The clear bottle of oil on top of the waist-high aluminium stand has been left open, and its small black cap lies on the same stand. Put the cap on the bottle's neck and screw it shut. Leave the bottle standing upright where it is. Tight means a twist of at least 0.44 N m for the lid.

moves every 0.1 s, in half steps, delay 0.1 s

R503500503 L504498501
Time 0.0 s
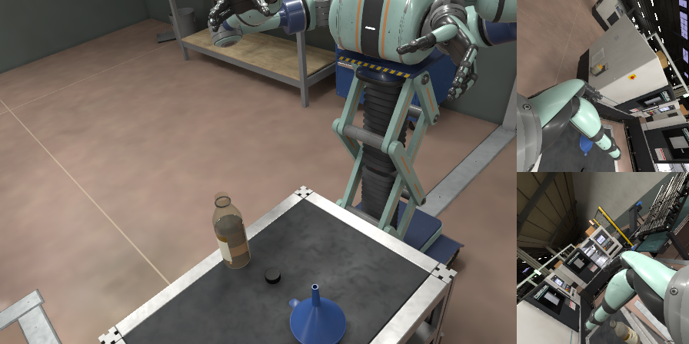C538 R478572477496517402400497503096t515488623i521606624m504606625r487607622e459609573 L563588419420517443441468574096t515512623i521394624m504394625r487393622e668574459

L506498502
Li501500500r500511501
Li502500500m501500500r500542494
Li502500500m502500500r502563467
Lr503549448
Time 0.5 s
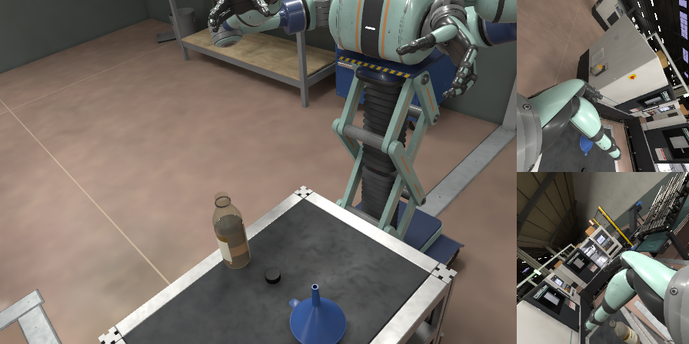C538 R478572477497517402400497503096t515488623i521606624m504606625r487607622e459609573 L563588419420517443440468574096t515512623i522395624m504394625r487412622e668574459

Lr502521458
Lr501502478
hold
hold
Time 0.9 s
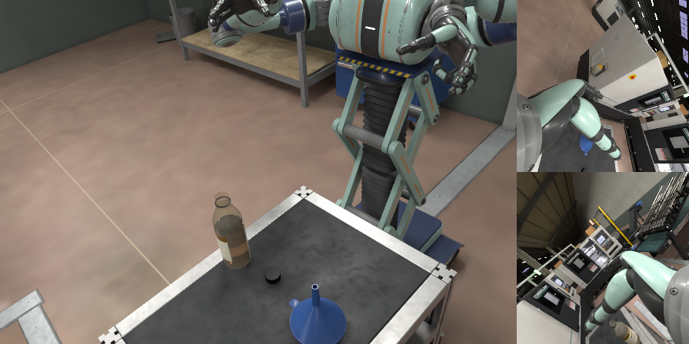C538 R478572477497517402400497503096t515488623i521606624m504606625r487607622e459609573 L563588419420517443440468574096t515512623i523394624m506394625r490460568e668574459

Le480474502
Lr500500499e482460511
Le479452518
R501498503t500502501i500498501m500498500r500498500 L502500501506502506500t500498501i500505501m500502500e483468511
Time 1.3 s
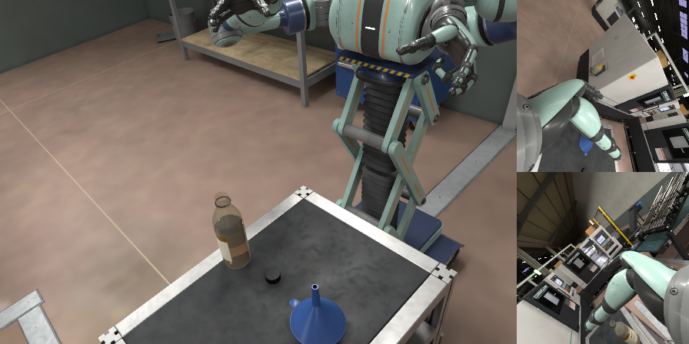C538 R478572477497517402400497503096t515488623i521606624m504606625r487607622e459609573 L563588419420517443441468574096t515512623i523394624m506394625r490460566e668570462

R498506499t500501500i500499500m500499500r500495500 L494510492522508529500t500494501i500509501m500506500
R496512494500498500500t500509503i500495502m500497501 L489516482537514546500t500492501i500511501m500509500
R495518490502498501500t500503501i500497501m500498500r500499500 L487522477543516553500t500490501i501510500m500510500
R491522489502498501500t500501500i500499500m500497499 L486522478543516555500t500490500i501510500m500510500
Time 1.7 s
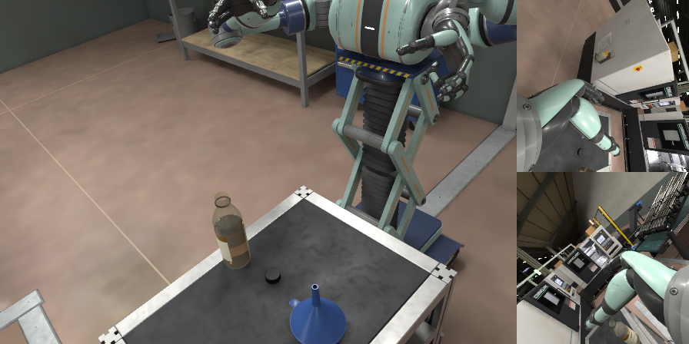C538 R477573477497517402400497502096t515491624i521603625m504605626r488602622e459611573 L560589418414509450453447570089t515506624i523404626m506400625r490460566e671580458

R488526492502496501500i500499500m500498500r500499500 L484522486543518555500t500490500i500509500m500510500
R485528493502496501500i500501500m500499500r500499500 L480520491543520553500t500490500i500504500m500510500
R484532490503496499500e498526512 L477520492543522553500t500495500i500503500m500505500
R484536486504494499500 L475522492544522551500t500499500i500500499m501500500e491560495
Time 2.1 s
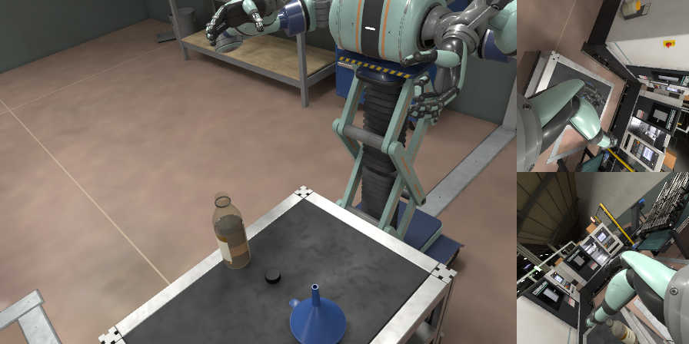C538 R474579474499519402400496500094t515493624i521602625m504602625r488602622e458615575 L554593414408487462492414551065t515494624i524415626m506413625r490460566e670611449

R480540483504492501500i500499500 L473524493545522549500t500492500i500505500m500504500r500500499e497532501
R478546484504492501500 L472524497547522550500t500499500i500501500m500502500r500499500e490532499
R477542486504492499500 L471516499547522550500i500499500m500501500e482534496
R478546484506492500500 L471520499547522548500t500502500i500498500r500500501e475540494
